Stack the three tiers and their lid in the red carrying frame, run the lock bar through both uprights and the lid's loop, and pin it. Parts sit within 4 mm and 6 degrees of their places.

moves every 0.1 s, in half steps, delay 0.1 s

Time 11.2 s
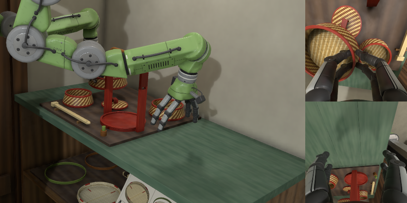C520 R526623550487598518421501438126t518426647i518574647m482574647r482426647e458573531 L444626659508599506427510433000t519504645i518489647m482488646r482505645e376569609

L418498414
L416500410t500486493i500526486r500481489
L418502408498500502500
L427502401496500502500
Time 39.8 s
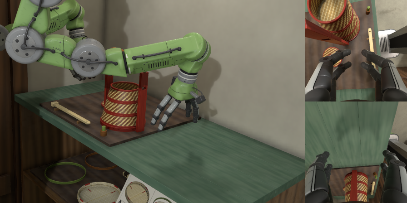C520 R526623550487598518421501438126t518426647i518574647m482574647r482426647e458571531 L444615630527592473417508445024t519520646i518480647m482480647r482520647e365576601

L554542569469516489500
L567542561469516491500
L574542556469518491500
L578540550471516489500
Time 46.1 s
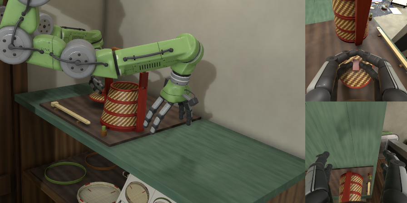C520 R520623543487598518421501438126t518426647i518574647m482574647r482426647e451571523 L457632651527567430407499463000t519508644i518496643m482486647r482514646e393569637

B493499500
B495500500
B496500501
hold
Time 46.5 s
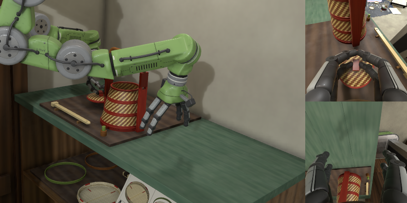C520 R518623540487598518421501438126t518426647i518574647m482574647r482426647e449571521 L455632649527567430407499463000t519508644i518496643m482486647r482514646e391569635

hold
B499500499
B497500499
B495499500
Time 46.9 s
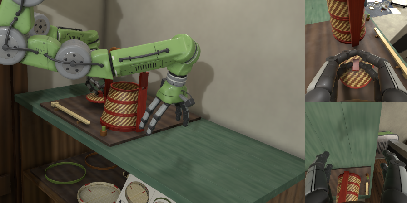C520 R517623540487598518421501438126t518426647i518574647m482574647r482426647e449571521 L455632649527567430407499463000t519508644i518496643m482486647r482514646e390569635

B494499501
B492499500
B491500500
B490499500
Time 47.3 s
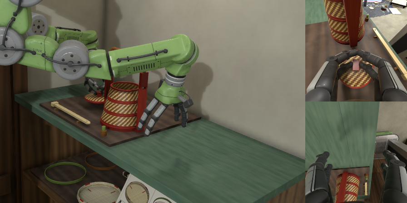C520 R516623538487598518421501438126t518426647i518574647m482574647r482426647e447571519 L453632647527567431407499463000t519508644i518496643m482486647r482514646e388569633

B490499500
B490499500
B490499500
B489499500
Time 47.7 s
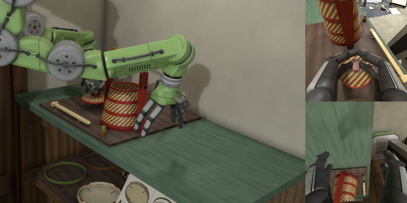C520 R513623535487598518421501438126t518426647i518574647m482574647r482426647e445571516 L450632644527567430407499463000t519508644i518496643m482486647r482514646e386569630

B489499500
B490499500
B492499500
B493499500
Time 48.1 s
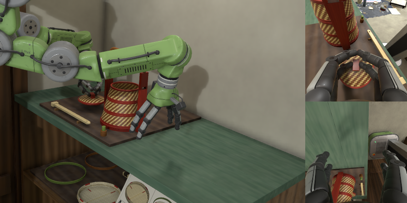C520 R510623532487598518421501438126t518426647i518574647m482574647r482426647e442571513 L447632640527567431407499463000t519508644i518496643m482486647r482514646e383569626

B494500500
B496500500
B497500500
hold
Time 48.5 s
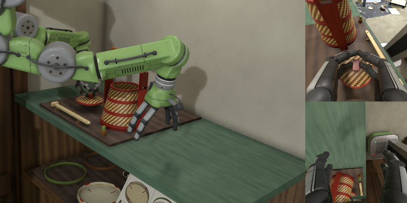C520 R508623530487598518421501438126t518426647i518574647m482574647r482426647e440571511 L446632639527567430407499463000t519508644i518496643m482486647r482514646e381569625

hold
B498500500
B496499500
B494499500
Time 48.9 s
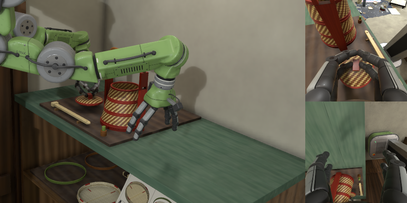C520 R508623530487598518421501438126t518426647i518574647m482574647r482426647e440571510 L445632638527567430407499463000t519508644i518496643m482486647r482514646e381569624

B493499500
B491499500
B490499501
B490499501
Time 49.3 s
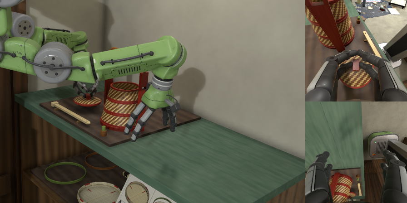C520 R506623527487598518421501438126t518426647i518574647m482574647r482426647e438571508 L444632636527567430407499463000t519508644i518496643m482486647r482514646e379569622

B489499500
B489499500
B489499500
B491499500
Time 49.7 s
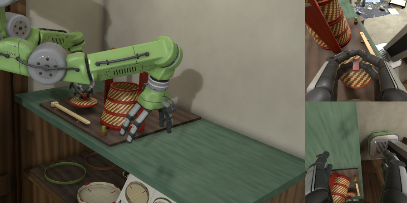C520 R503623524487598518421501438126t518426647i518574647m482574647r482426647e435571505 L441632633527567430407499463000t519508644i518496643m482486647r482514646e376569619

B491499500
B492500500
B493500500
B495500500
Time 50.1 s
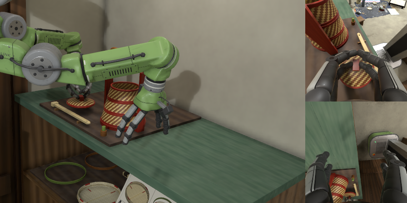C520 R501623521487598518421501438126t518426647i518574647m482574647r482426647e432571502 L438632630527567431407499462000t519508644i518496643m482486647r482514646e373569616

hold
B499500500
hold
hold
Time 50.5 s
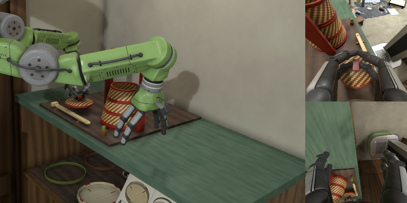C520 R500623520487598518421501438126t518426647i518574647m482574647r482426647e431571501 L437632629527567431407499462000t519508644i518496643m482486647r482514646e372569615

hold
hold
hold
hold
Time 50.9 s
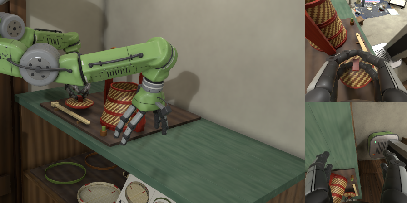C520 R500623521487598518421501438126t518426647i518574647m482574647r482426647e431571501 L437632629527567431407499462000t519508644i518496643m482486647r482514646e372569615

hold
hold
L496482498500498500500e493502495
L492462497500496500500e484504486
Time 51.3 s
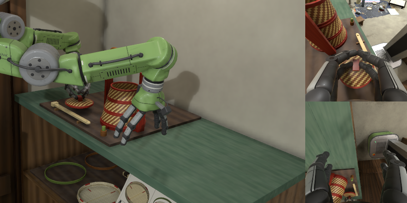C520 R500623521487598518421501438126t518426647i518574647m482574647r482426647e431571501 L437632629527567430407499462000t519508644i518496643m482486647r482514646e372569615

L487430493500490500500
L485408490500486500500
L492392479500476498500
L505394467498466498500
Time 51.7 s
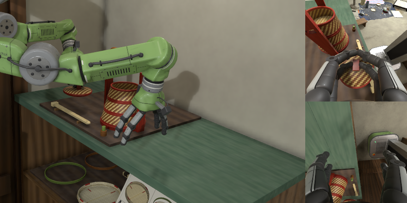C520 R500623521487598518421501438126t518426647i518574647m482574647r482426647e431571501 L435617628533567434411499455000t519508644i518496643m482486647r482514646e367567610

L521412452498456500500r500485494
Re502498502 L534434442498448500500e456530422
L545460433498444500500
L551478430498444498500
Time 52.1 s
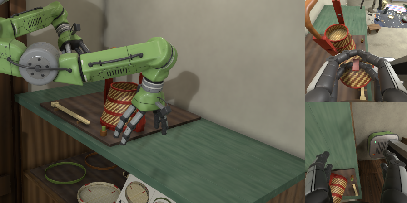C520 R500623520487598518421501438126t518426647i518574647m482574647r482426647e431571501 L441601618553568449431500428000t519508644i518496643m482486647r482514646e358567595

L555488430498444498500
L555496434498444498500
L554500444500442498500
L550500459502442498500
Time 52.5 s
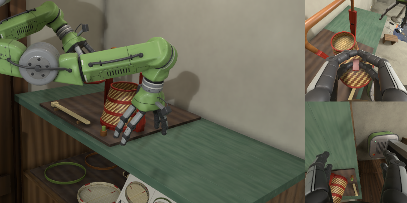C520 R500623520487598518421501438126t518426647i518574647m482574647r482426647e431570501 L454599605569567473464499407000t519508644i518496643m482486647r482514646e349573580

L543500471500444498500
L540498482500444498500
L539500490502442498500
L538500496502442498500
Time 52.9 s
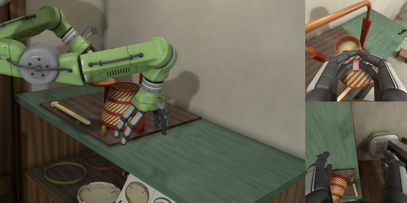C520 R500623520487598518421501438126t518426647i518574647m482574647r482426647e431570501 L463599600574567502504499400000t519508644i518496643m482486647r482514646e346575574

L536502502502442500500
L535502506500442500500
L535500508500442500500
L533500509502446500500
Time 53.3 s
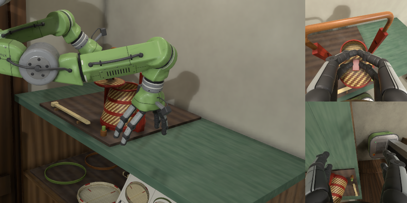C520 R500623520487598518421501438126t518426647i518574647m482574647r482426647e431570501 L471599602568567531543499410000t519508644i518496643m482486647r482514646e353574572

L527498507502456500500
L517498506502468500500
L506502503502482500500
L500504502
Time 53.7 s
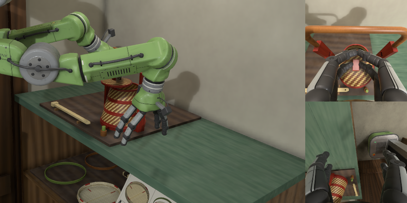C520 R500623520487598518421501438126t518426647i518574647m482574647r482426647e431570501 L477599604556566549566499425000t519508644i518496643m482486647r482514646e365571571

L496504500
hold
L496500500
hold
